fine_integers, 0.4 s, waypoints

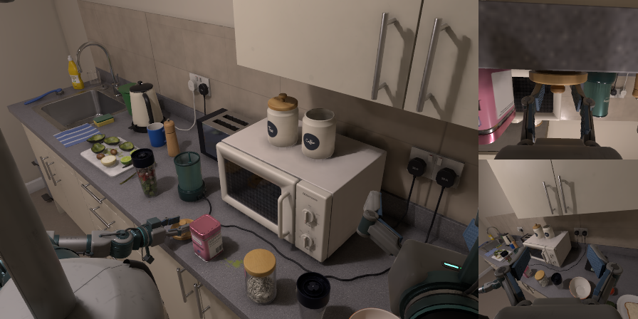R 264 -356 1502, 93 37 -7, 35 -92 -20, 96. L 500 365 952, 95 -15 -29, 16 99 1, 50. Base. Camera -102 -400 1786, 66 54 -53, 60 -80 -6
26398,-35621,150152,-20444,-1757,-18302,9600,49980,36463,95187,1527,18557,-1057,4970,0,0,0

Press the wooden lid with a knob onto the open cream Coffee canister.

26392,-35614,150147,-20443,-1765,-18302,9600,50199,36446,95040,1524,18576,-1046,969,4,-5,0
